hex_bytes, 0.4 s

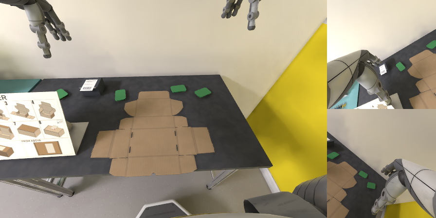R 213 104 444, 0 100 0, -15 0 99, 104, tips 9 -10 133, 25 112 135, 7 113 135, -11 113 131. L -317 161 404, 0 100 0, 15 0 -99, 104, tips 9 10 133, 25 -112 135, 6 -113 135, -11 -113 131. Base. Camera 1449, 0 75 66, 100 0 0

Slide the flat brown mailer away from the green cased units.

7F37FA7F87F88018000008008008008008008008008008008008008008118057F980A7FD8000008008008008008008008008008008008008002C06DC732
